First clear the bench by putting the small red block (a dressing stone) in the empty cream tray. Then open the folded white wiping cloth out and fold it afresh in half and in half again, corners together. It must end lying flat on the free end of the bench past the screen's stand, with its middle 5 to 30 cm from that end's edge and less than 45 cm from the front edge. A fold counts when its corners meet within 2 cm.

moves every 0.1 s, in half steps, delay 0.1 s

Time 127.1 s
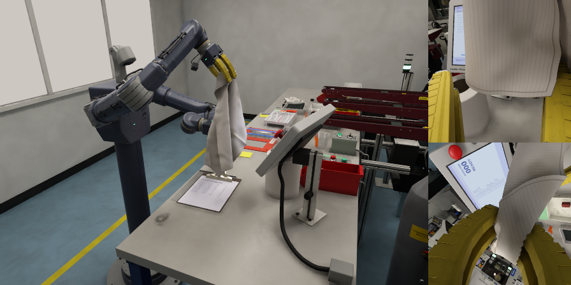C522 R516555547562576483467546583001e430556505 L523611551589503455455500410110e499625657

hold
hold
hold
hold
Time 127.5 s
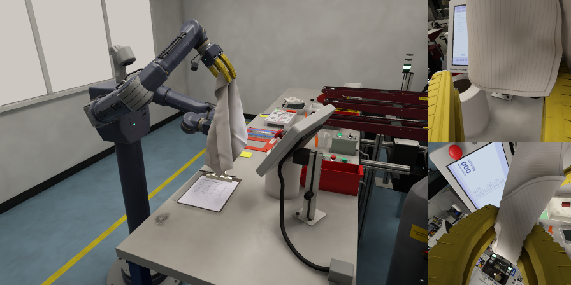C522 R516555547562576483467546583001e430556505 L523611551589503455455500410110e499625657

hold
hold
hold
hold
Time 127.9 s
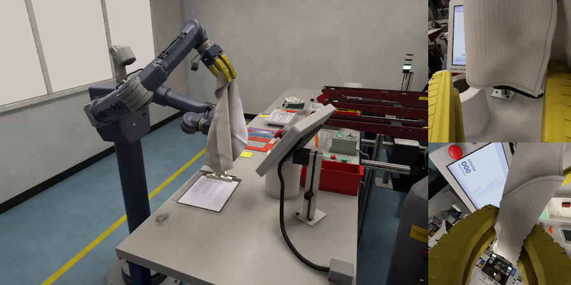C522 R516555547562576483467546583001e430556505 L523611551589503455455500410110e499625657

hold
hold
hold
hold
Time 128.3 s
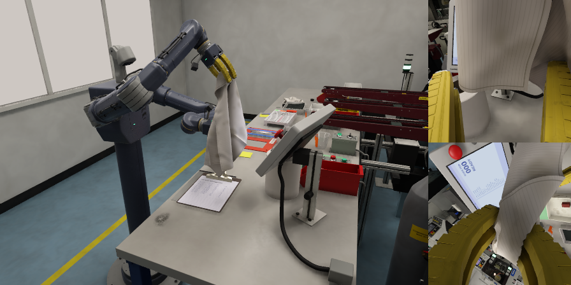C522 R516555547562576483467546583001e430556505 L523611551589503455455500410110e499625657

hold
hold
hold
hold
